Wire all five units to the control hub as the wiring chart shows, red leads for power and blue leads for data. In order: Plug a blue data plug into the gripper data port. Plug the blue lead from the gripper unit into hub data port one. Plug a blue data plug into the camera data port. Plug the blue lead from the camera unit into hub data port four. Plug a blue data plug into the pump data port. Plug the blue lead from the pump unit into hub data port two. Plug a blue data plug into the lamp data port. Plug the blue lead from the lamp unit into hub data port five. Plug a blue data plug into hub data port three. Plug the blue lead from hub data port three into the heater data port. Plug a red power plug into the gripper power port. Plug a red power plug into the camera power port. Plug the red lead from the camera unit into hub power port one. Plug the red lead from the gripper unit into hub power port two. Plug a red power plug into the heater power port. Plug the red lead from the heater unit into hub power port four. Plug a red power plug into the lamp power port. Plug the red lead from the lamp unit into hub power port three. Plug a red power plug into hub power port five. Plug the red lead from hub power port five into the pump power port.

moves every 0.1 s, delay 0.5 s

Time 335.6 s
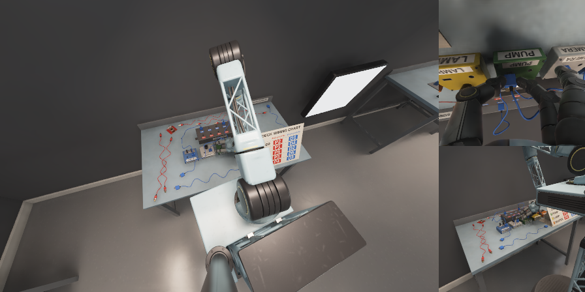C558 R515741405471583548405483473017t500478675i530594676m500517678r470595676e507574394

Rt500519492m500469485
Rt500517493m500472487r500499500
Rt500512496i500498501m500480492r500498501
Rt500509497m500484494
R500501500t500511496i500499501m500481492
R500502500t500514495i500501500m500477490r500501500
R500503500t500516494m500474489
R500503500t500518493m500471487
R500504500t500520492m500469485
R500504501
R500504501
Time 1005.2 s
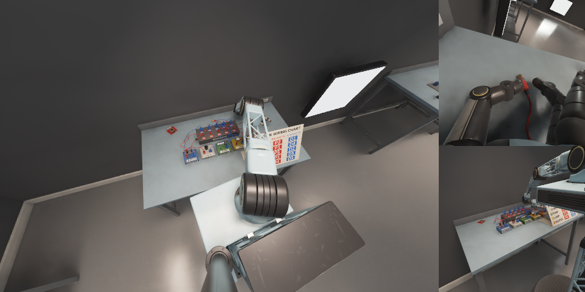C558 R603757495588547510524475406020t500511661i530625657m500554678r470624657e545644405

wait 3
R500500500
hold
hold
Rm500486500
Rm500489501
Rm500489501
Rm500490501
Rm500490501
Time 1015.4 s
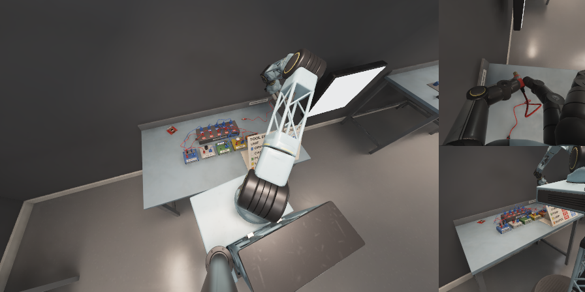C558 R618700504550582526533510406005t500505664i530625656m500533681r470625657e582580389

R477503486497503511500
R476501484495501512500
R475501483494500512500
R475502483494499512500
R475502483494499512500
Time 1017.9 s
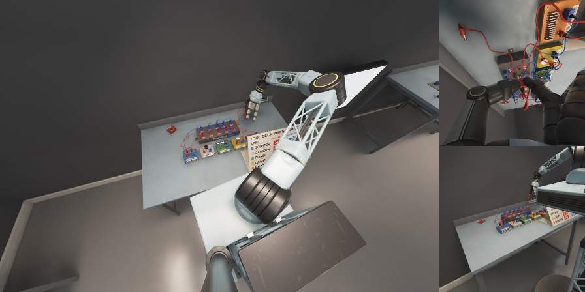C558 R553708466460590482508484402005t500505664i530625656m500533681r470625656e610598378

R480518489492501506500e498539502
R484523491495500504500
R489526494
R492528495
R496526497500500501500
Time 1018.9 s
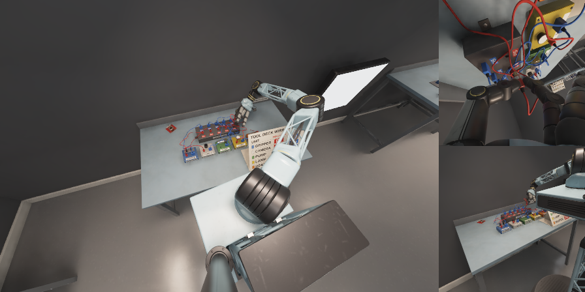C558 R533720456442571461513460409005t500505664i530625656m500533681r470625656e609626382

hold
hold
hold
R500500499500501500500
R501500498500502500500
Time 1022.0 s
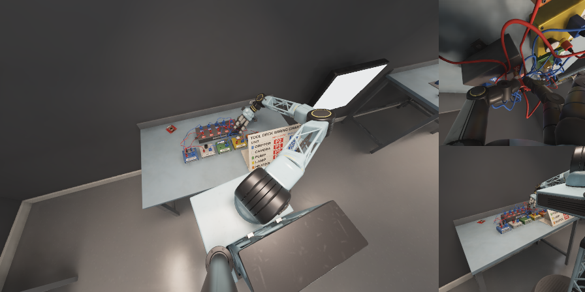C558 R534733451433571478491462408005t500505664i530625656m500533681r470625656e622636370

R498500505
R498500505
R498500505
R499500506
R499500505
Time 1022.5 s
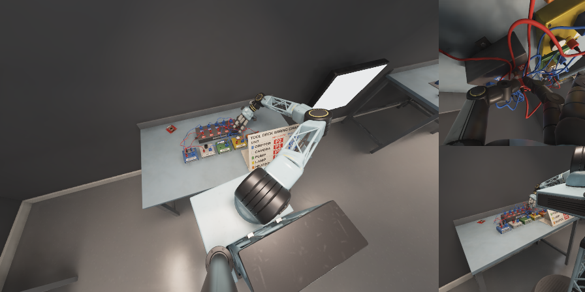C558 R533733454433571478491462408005t500505664i530625656m500533681r470625656e620637372

R499500504
R500500504
hold
R500499499
R500499497
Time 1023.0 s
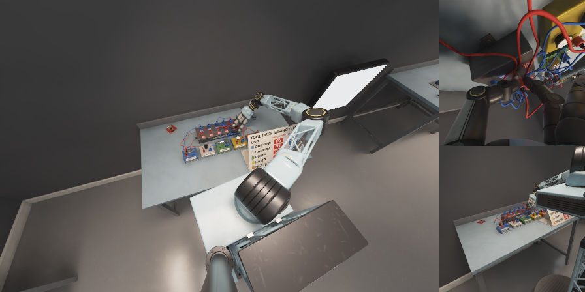C558 R533733457433571478491462408005t500505664i530625656m500533681r470625656e618638373

R500499495
R501500495
R501500495
R500500495
R499500495
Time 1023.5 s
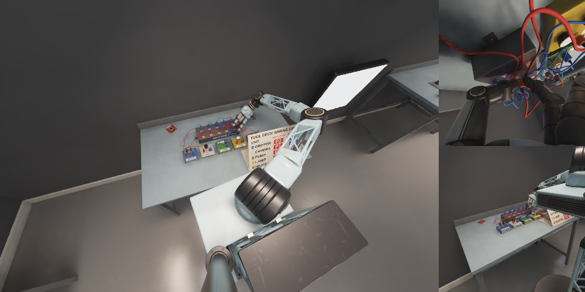C558 R532733458433571478491462408005t500505664i530625656m500533681r470625656e617638374

R500500497
hold
hold
hold
hold
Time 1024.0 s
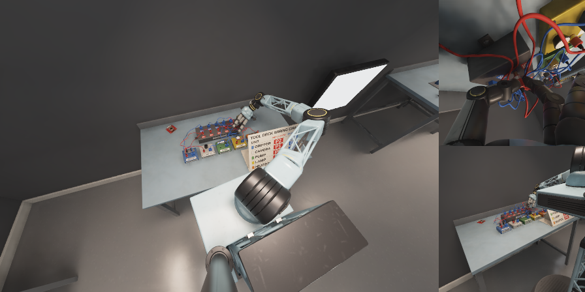C558 R533733455433571478491462408005t500505664i530625656m500533681r470625656e619637373

R499501499
hold
R500501499
R500501500
hold
R500501500
hold
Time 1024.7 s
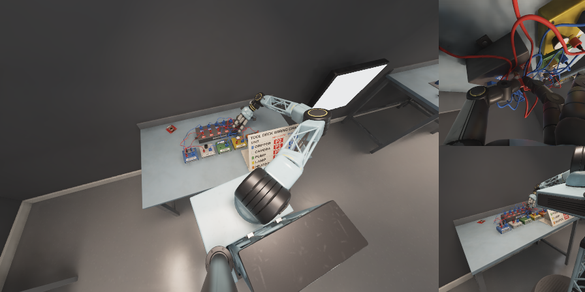C558 R532734454433571478491462408005t500505664i530625656m500533681r470625656e619637372

R500501500
hold
R500501499
R500501499
hold
R499499500
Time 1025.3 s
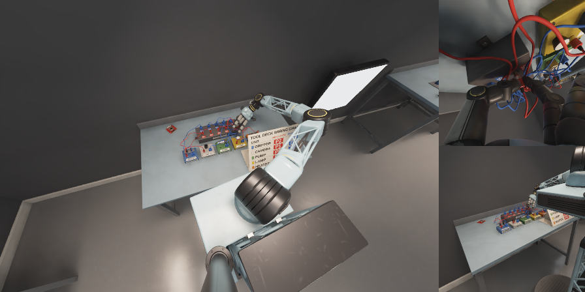C558 R533734454433571478491462408005t500505664i530625656m500533681r470625656e619638372

hold
hold
hold
R500500500
hold
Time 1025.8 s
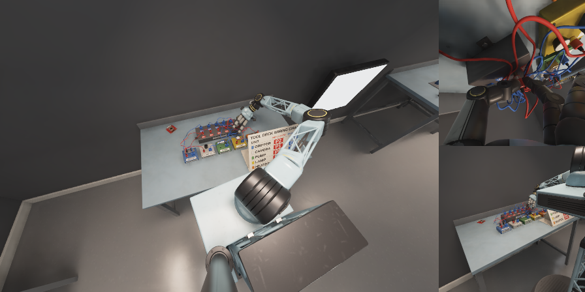C558 R533735454433571478491462408005t500505664i530625656m500533681r470625656e619638372

hold
hold
hold
R500500500
R501500500
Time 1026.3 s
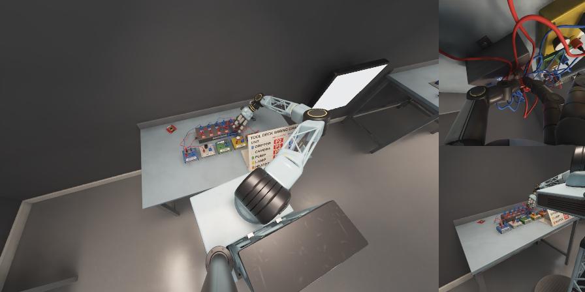C558 R533734454433571478491462408005t500505664i530625656m500532681r470625656e619638372

hold
R500501500
hold
R500501500
R500501500
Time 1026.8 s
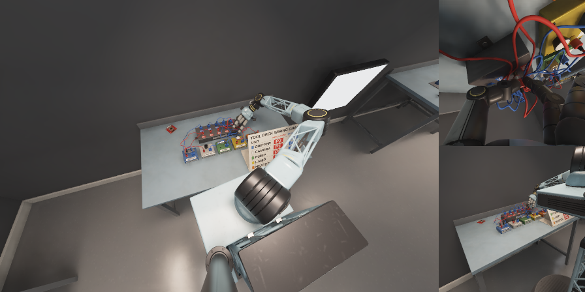C558 R533734455433571478491462408004t500505664i530625656m500532681r470625656e619638372

R500502500
hold
R500500500
hold
hold
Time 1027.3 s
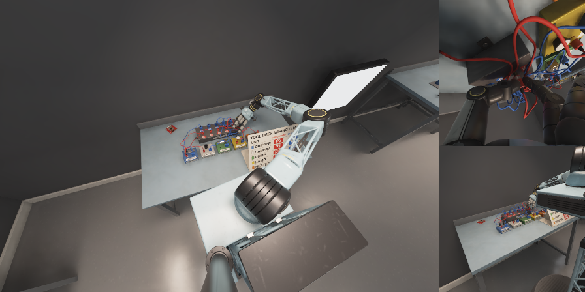C558 R533735455433571478491462408004t500505663i530625656m500532681r470625656e619638372

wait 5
R500500499
hold
R500501500
hold
R500502500
hold
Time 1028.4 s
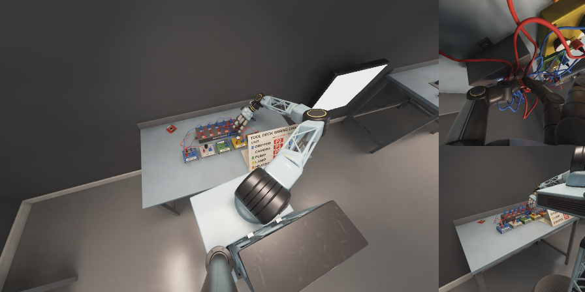C558 R533735455433571478491462408004t500505663i530625656m500532681r470625656e619638372

hold
R499502500
hold
hold
hold
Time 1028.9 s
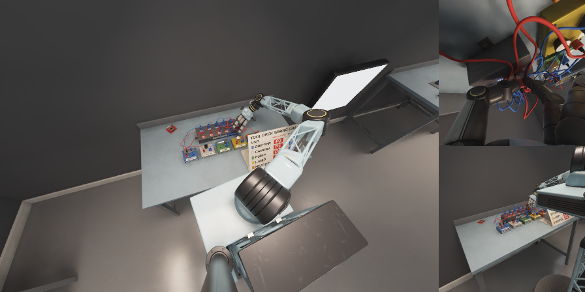C558 R533735455433571478491462408004t500505663i530625656m500532681r470625656e619638372

hold
hold
hold
R499503500
hold
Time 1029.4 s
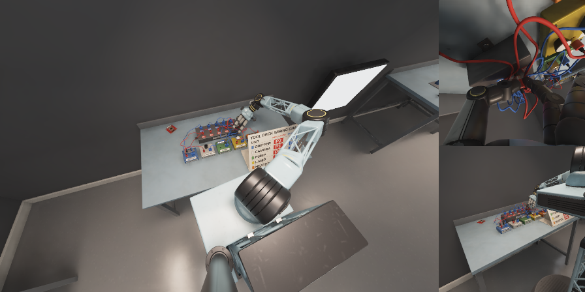C558 R533735455433570478491462408004t500505663i530625656m500532681r470625656e619639373

R500503499
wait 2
Rt501500500m500495499
Rm500514501
Rm500515501
R499501500m500516501
Rm500511499
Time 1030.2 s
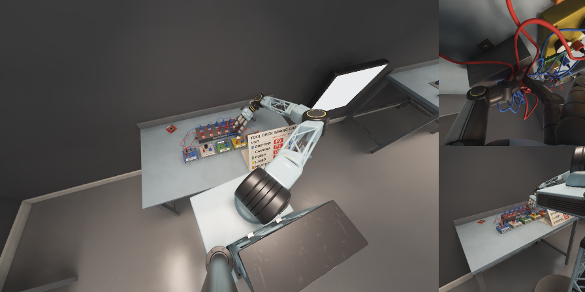C558 R533736455433570478491462408004t500505663i530625656m500532681r470625656e619639373

Rm500503499
Rm500499499
Rm500497500
hold
hold
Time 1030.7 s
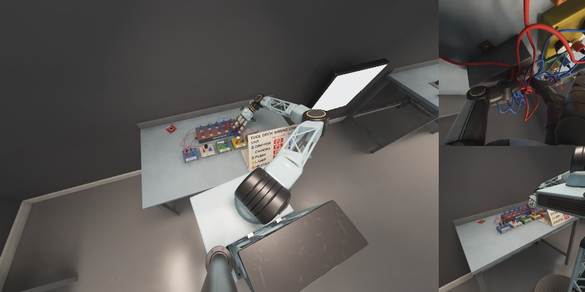C558 R533736455433571478491462408017t500505663i530625656m500545682r470625656e619639372

hold
R500499501
R501498502
R502495502
R502493501m500501499
R502490500m500501498
R501489499
R501487499m500501498
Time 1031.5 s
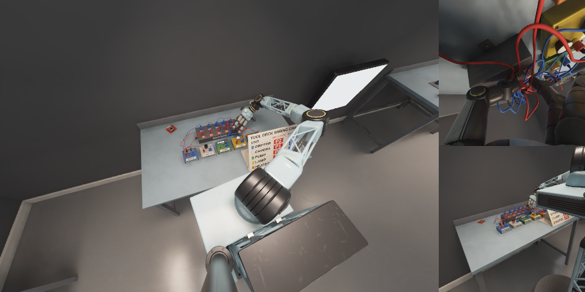C558 R533736455433571478491462408018t500505663i530625656m500547681r470625656e619639373

R500488498
R500492499
hold
hold
hold
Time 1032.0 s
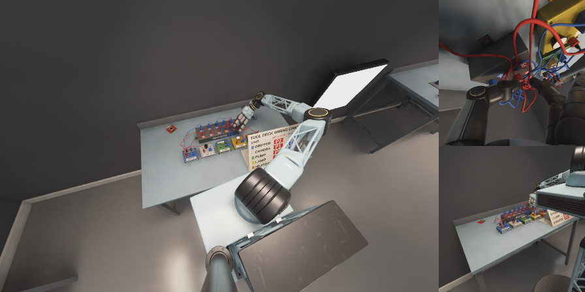C558 R534731455433571478491462408019t500505663i530625656m500548679r470625656e620636372

hold
R499497501504498496500t500463513i500500499m500487500r500500499
R499494503507497492500t500455513m500490500
R499491504508496489500m500495500r500501499
R499492503508496489500t500469503i500504496m500505499r500504496
R498493503509497489500t500479501i500505496m500509500
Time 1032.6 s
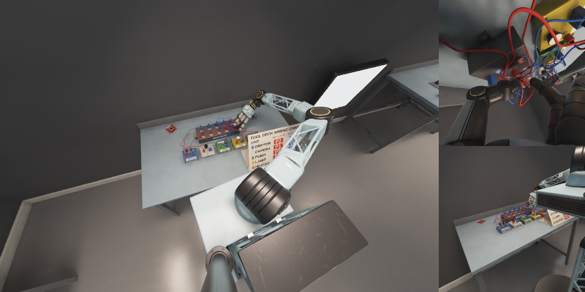C558 R534729455433571478491462408020t500505663i530625656m500548678r470625656e620634372

R498493503509497489500t500482500m500511500r500504496
R498493503509496489500t500485500m500512500r500502498
R498494503509496489500t500487500i500501499m500512500
R498495503508497489500t500487500m500512500
R497495502508497490500t500488500m500511500r500503497
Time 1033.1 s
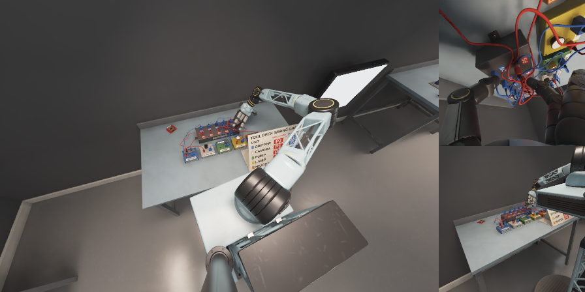C558 R534726457446583484491476403059t500460676i530621660m500542678r470622659e620623373

R496497502509496490500r500505496
R497499502509496489500r500503497
R496499502508497489500r500504497e477465511
R496500502508497489500r500501499
R498502502505498493500
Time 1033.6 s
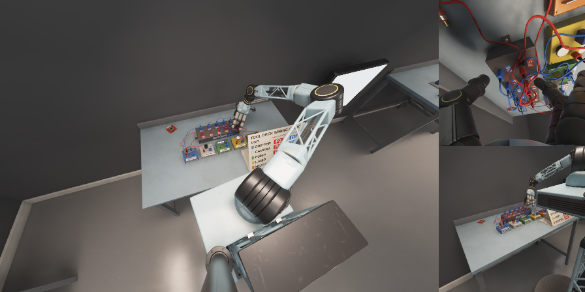C558 R533723459464593495495493400097t500439676i530625656m500560678r470621660e615607376

R500505501
R502504502r500502498
R501504501
R499503500
R500503500
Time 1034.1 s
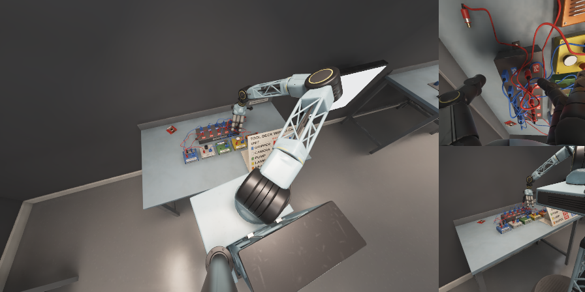C558 R532725460482598508501508400109t500433676i530625656m500565678r470625657e605592380

hold
hold
hold
hold
R500500500
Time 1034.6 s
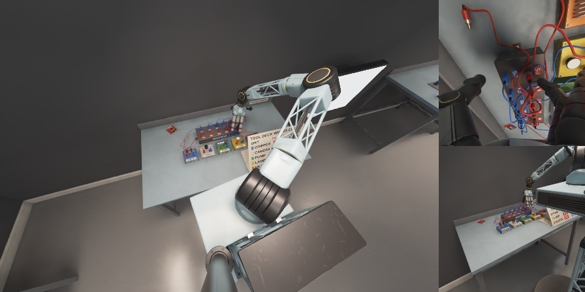C558 R532727461483598508501508400109t500433676i530625656m500565678r470623659e604592382

R500502500
R499505500
R499506500
R500506500
R500505500
R500505500
R500506500
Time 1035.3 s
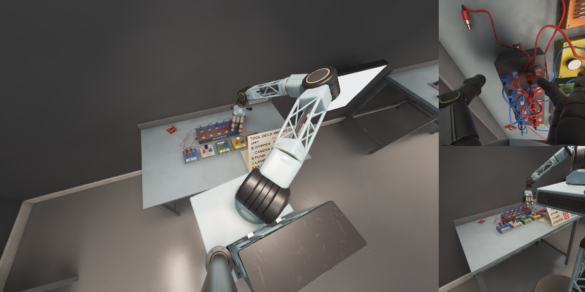C558 R532728461483598508501509400109t500433676i530625656m500565678r470623659e603593382

R500506500
R500506500
R500505500
R500504499
R500503499
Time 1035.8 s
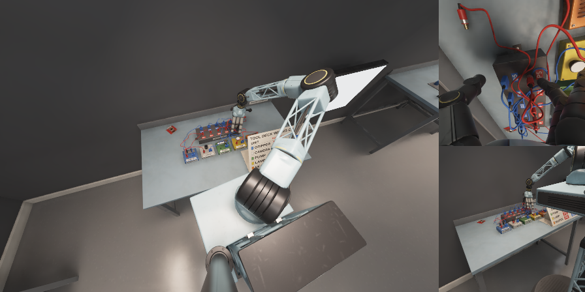C558 R532731461483598508501508400109t500433676i530625656m500565678r470623659e603595383

R499502500
R499501500
R500501500
hold
R500501500
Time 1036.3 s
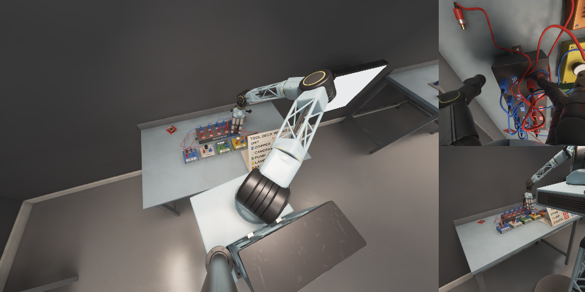C558 R532734461483598508501508400109t500433676i530625656m500565678r470623659e603597383

R500502500
hold
R500501500
R499501500
hold
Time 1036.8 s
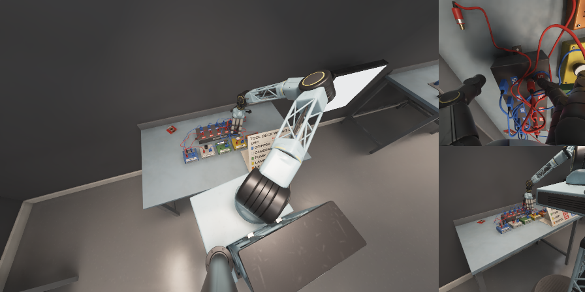C558 R532735461483598508501509400109t500433676i530625656m500565678r470623659e602597384

R500502500
hold
R500500500
Rm500501500
hold
hold
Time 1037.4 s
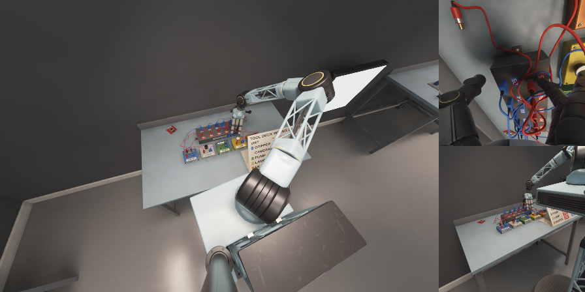C558 R532736461483598508501508400109t500433676i530625656m500565678r470623659e602598384

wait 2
R500500499
R501499498
R502499498
R503499498
R504500497
R504500496
R503500496
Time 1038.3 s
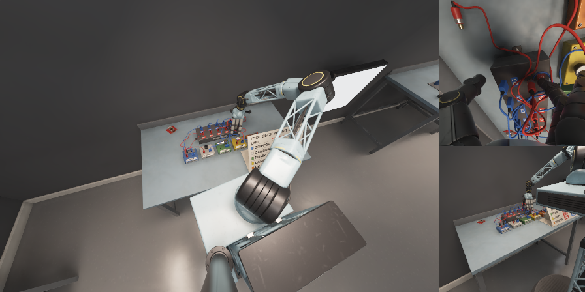C558 R532736461483598508501508400110t500433676i530625656m500565678r470623659e602598384

R503499496
R503500496
R503500496
R503501496
R503501496
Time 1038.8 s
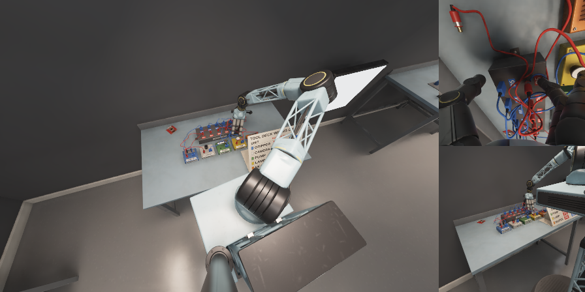C558 R534736459483598508501509400110t500433676i530625656m500566678r470623659e604597383

R503501495
R502501495
R502501495
R502502495
R502502495
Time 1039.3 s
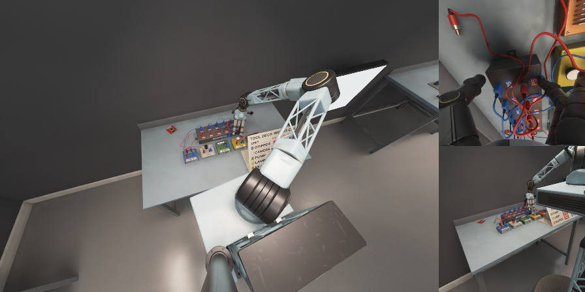C558 R535736457483598508501509400110t500433676i530625656m500566678r470623659e605596382

R502502496
R502501496
R502500496
R501500496
hold
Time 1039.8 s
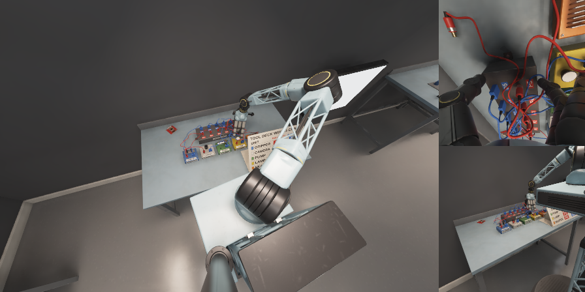C558 R536736455483598508501509400110t500433676i530625656m500566678r470623659e606595380

hold
hold
R500499501
R499499502
R499498503
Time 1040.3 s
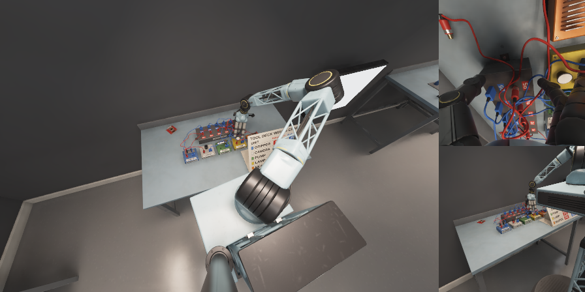C558 R537737453483598508501509400110t500433676i530625656m500566678r470623659e607595380

R498498504
R498498504
R498498505
R499497505
R499497505
R499497504
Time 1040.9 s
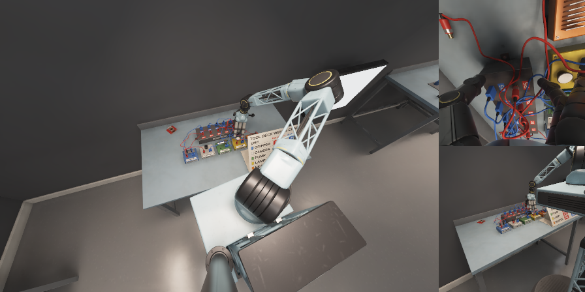C558 R537737453483598508501508400110t500433676i530625656m500566678r470623659e607595380

R498497505
R498497505
R499496504
R499495503
R500494502
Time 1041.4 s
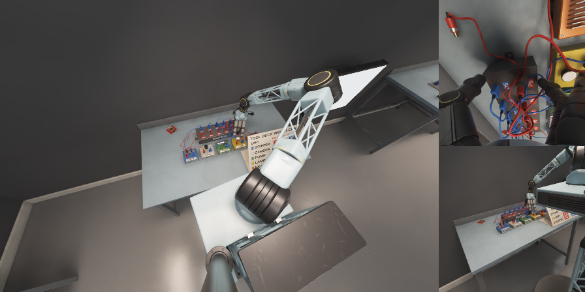C558 R536735456483598508501509400110t500433676i530625656m500566678r470623659e606595381

R500494501
R500494500
R500494500
R500494500
R500494500
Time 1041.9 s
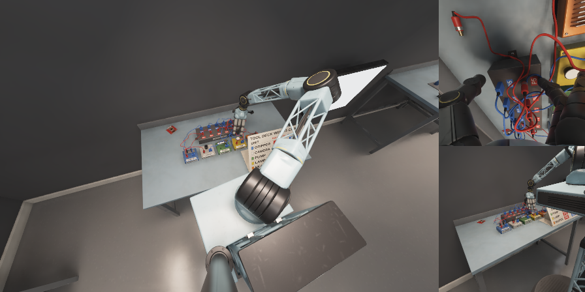C558 R536733458483598508501508400110t500433676i530625656m500566678r470623659e605595381

R500494500
R500494500
R500495500
R500495499
R500494499
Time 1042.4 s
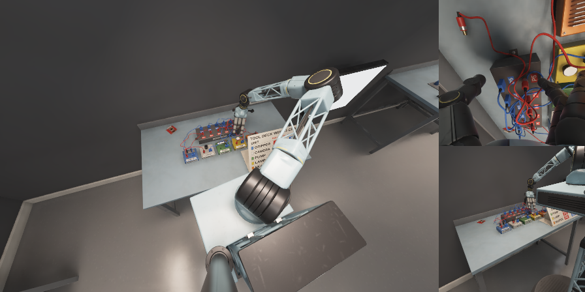C558 R536730458483598508501509400110t500433676i530625656m500566678r470623659e606593380

R500494499
R500496499
hold
hold
hold
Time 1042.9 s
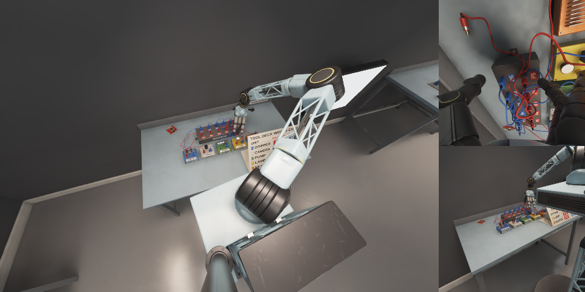C558 R536727458483598508501509400110t500433676i530625656m500566678r470623659e606591379

Rt500523500i500501499m500501502r500505496
Rt500526501
Rt500530498m500502501r500503497
Rt500530495m500504501r500501499
Rt500529493m500505500
Rt500525494m500505501
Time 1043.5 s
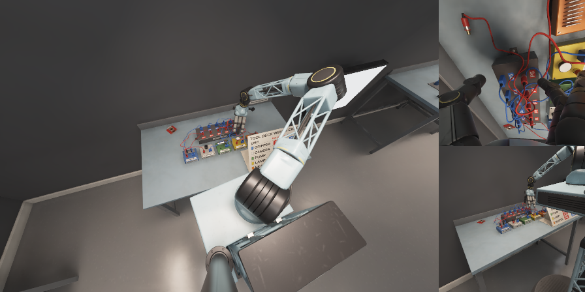C558 R536726458483598508501509400110t500433676i530625656m500566678r470623659e606590379

Rt500521494m500505500
Rt500519494m500505500
Rt500518494m500506500
Rt500517494m500506500
Rt500516494m500505500
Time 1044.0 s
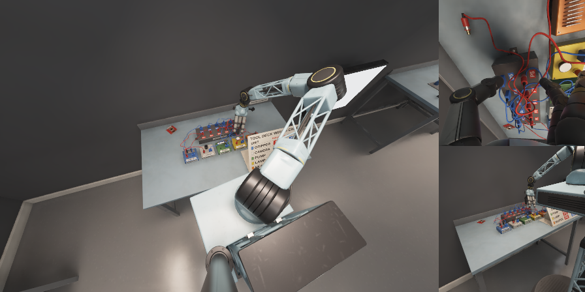C558 R536726458483598508501509400076t500471673i530626656m500571680r470627655e606590379

Rm500506499
Rm500507499
R499499501502500500500m500507499
R498499503503500499500m500506499
R497499505505499499500m500503499
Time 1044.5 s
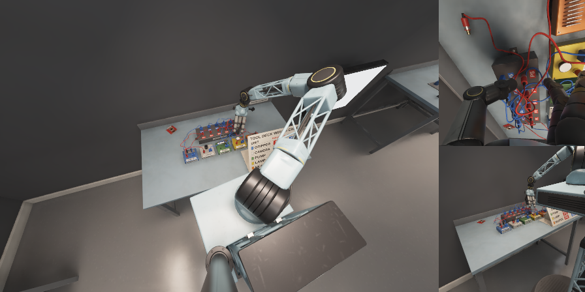C558 R536726458483598508501509400056t500501664i530626656m500580680r470627655e606590379

R496499506506499499500
R497499507507500498500
R496500508507500498500
R495502509507499499500
R496504508506499499500
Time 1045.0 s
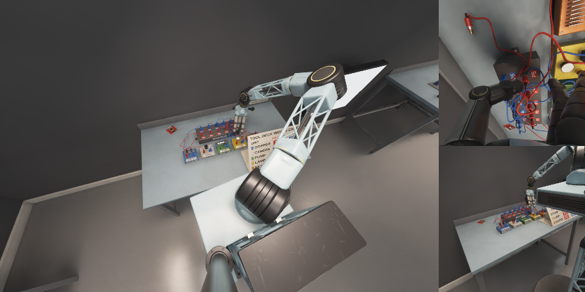C558 R535725459483598511502512401056t500510661i530626655m500590679r470627655e605589379

R498503507504500499500
R498502505503500499500
hold
hold
hold
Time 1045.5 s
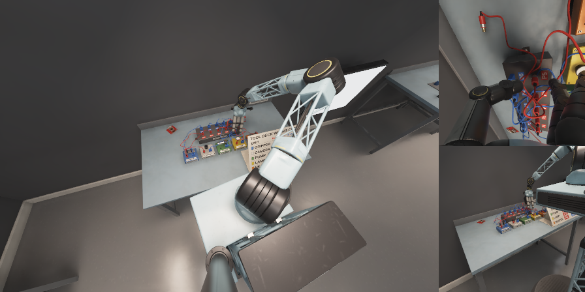C558 R534726463485596522503522403057t500510661i530626655m500590678r470627655e601584381

hold
R500501500
hold
hold
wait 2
R500502500
